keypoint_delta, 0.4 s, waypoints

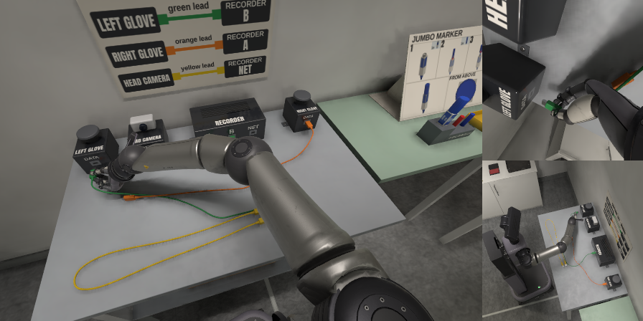R -416 516 380, -98 8 17, 7 99 -7, 5, tips 12 30 105, 19 47 105, 5 48 105, -8 36 47. Base. Head -26 50. Camera 568, 0 76 65, 100 0 0

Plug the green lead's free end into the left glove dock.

R493503499501505503500494503t501511497i499495498m500495498r500500500 B500500500
